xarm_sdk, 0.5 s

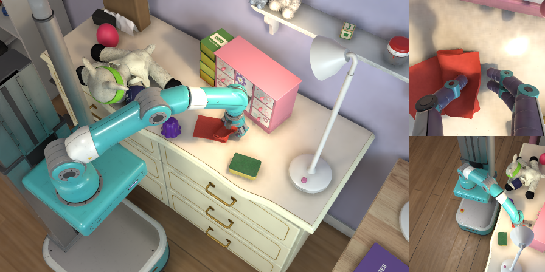R 317 487 825, -7 17 -98, 100 7 -6, 24, tips 0 -20 122, 10 19 123, -10 19 123. Camera 758 -256 2062, -34 44 -83, 80 60 -1
arm.set_servo_cartesian([317.4, 486.7, 825.3, -176.4, -10.0, 93.4])
arm.set_gripper_position(194)
arm.move_thumb(0.0, -19.6, 122.5)
arm.move_index(9.7, 18.7, 122.5)
arm.move_middle(-9.7, 19.4, 123.4)

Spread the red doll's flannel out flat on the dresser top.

arm.set_servo_cartesian([316.9, 486.2, 821.5, -176.4, -10.0, 93.4])
arm.set_gripper_position(111)
arm.move_thumb(0.0, -14.3, 122.3)
arm.move_index(9.7, 9.7, 123.5)
arm.move_middle(-9.7, 13.8, 123.3)
